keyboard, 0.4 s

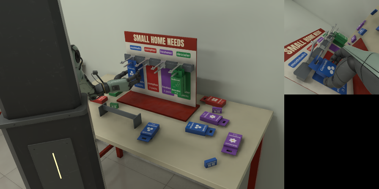R -108 596 1372, 57 -10 82, 82 2 -57, 57, tips 21 16 149, 31 92 150, 8 92 150, -13 52 68. Base. Camera 1522, -4 47 88, 100 9 0

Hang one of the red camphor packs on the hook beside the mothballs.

> z15 thumb -1 -6 0 index 0 9 0 middle 0 9 0 ring 0 -1 6
